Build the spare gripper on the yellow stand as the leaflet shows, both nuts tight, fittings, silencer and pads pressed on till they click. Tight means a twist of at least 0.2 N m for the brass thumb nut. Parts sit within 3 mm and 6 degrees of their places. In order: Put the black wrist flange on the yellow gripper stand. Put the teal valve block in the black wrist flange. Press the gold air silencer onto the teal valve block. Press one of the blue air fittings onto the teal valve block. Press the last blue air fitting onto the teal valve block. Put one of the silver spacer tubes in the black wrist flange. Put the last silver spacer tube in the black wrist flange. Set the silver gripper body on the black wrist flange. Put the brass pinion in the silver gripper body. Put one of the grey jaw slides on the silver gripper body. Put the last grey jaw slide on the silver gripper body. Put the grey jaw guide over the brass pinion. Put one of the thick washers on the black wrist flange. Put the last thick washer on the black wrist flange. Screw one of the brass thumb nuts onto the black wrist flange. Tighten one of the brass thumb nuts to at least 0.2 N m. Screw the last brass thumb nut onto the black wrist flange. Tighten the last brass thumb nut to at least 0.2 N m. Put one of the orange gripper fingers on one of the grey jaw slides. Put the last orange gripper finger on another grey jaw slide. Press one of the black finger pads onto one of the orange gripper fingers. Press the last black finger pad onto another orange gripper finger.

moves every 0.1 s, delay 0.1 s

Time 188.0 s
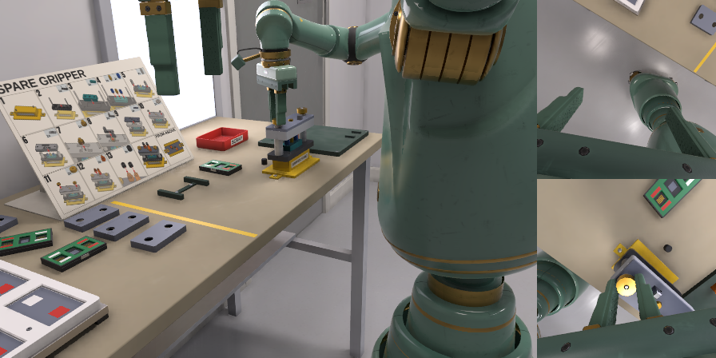C521 R501573528500600500475500597024e552538575 L477524383500600500526500596110e529461333

R500500500500504500500
hold
R500500500500500500514
R500500500500500500511
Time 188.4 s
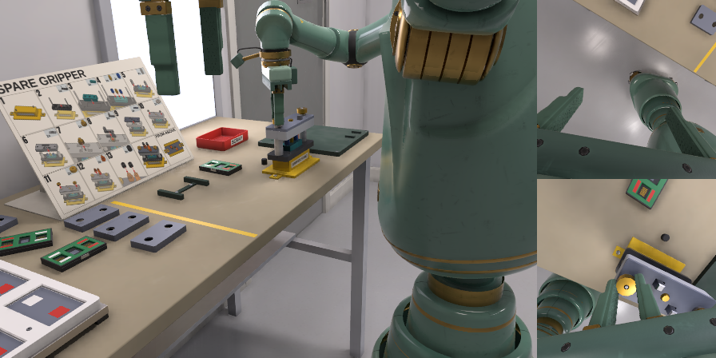C521 R501573528500600500484500599026e552539575 L477524383500600500526500596110e529461333

hold
R501500500500485500500
R501499500500461500500
R500499500500447500500
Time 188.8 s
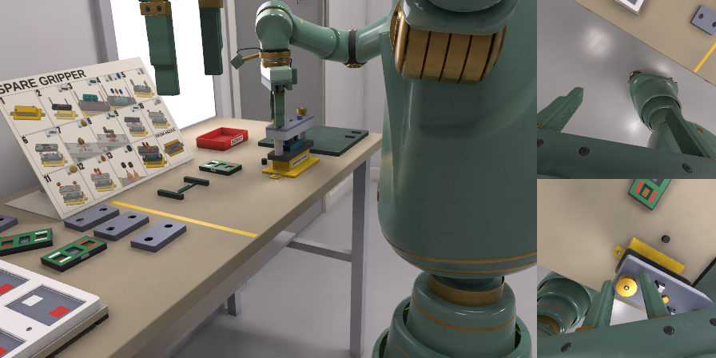C521 R501573528500600500466500594035e553537575 L477524383500600500526500596110e529461333

R500499500500444500500
R500500500500443500500
R500499499500443500500
R500499500500443500500
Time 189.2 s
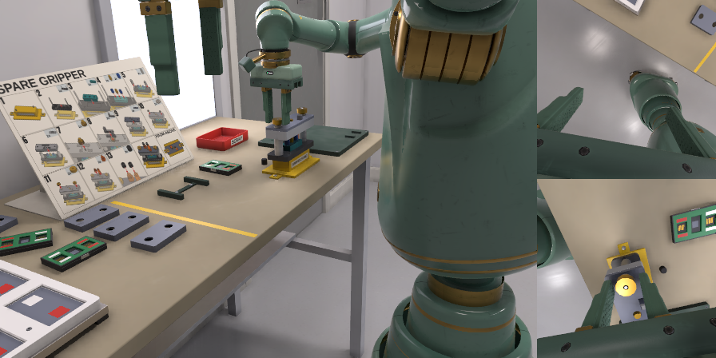C521 R501573528500600500406500535035e552531577 L477524383500600500526500596110e529461333

R501499500500443500500
R501499500500444500500
R500500500500444500500
R500500500500443500500
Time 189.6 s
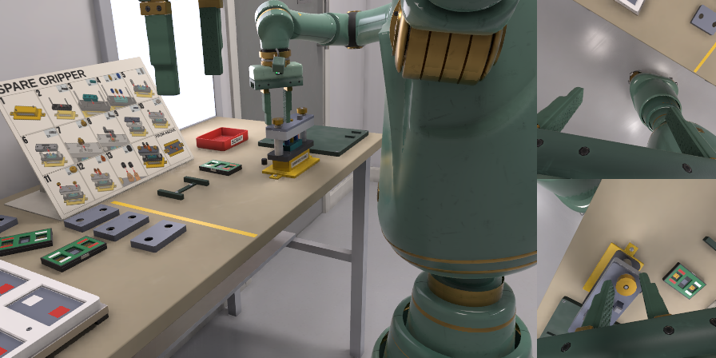C521 R501573528500600500413500451035e553526578 L477524383500600500526500596110e529461333

R500499499499443500500
R500499499499443500500
R500499500500444500500
R501499500500443500500
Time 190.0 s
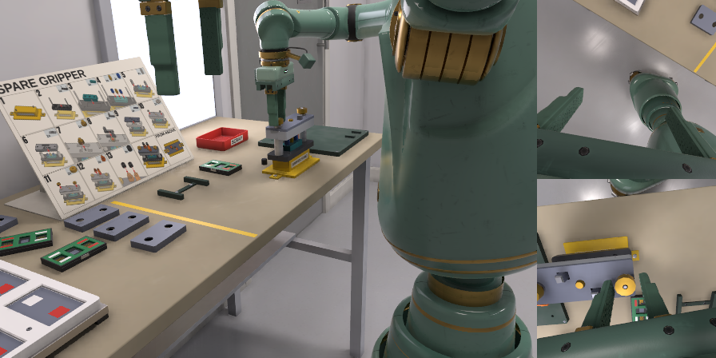C521 R501573528500600500471500404035e552523578 L477524383500600500526500596110e529461333

R501500500500443500500
R501500500500444500500
R500499500500444500500
R501499500500443500500
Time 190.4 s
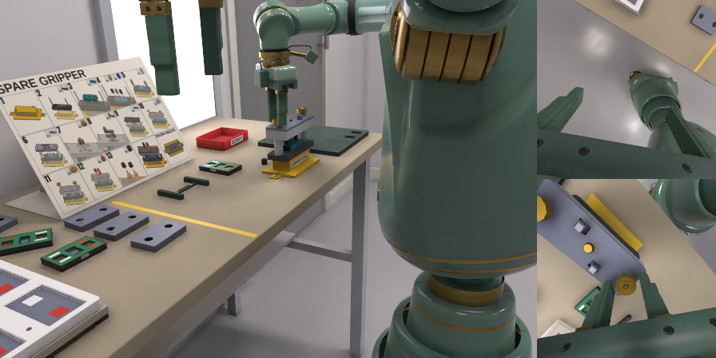C521 R501573528500600500554500416035e552519579 L477524383500600500526500596110e529461333

R500500500499443500500
R500500500499443500500
R500499500500443500500
R501499500500443500500
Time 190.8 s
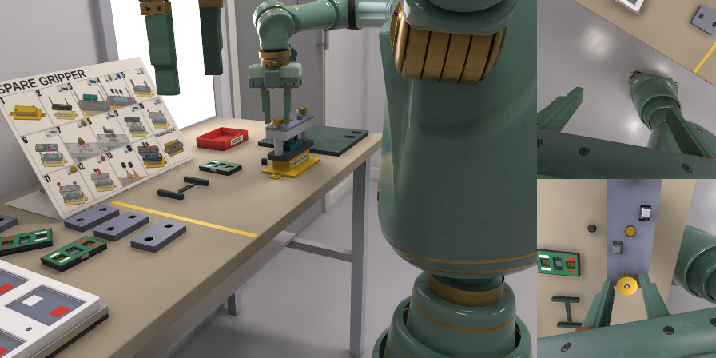C521 R501573528500600500600500499035e552514579 L477524383500600500526500596110e529461333

R501499500500444500500
R500500500500444500500
R500500500500443500500
R500500500500443500500
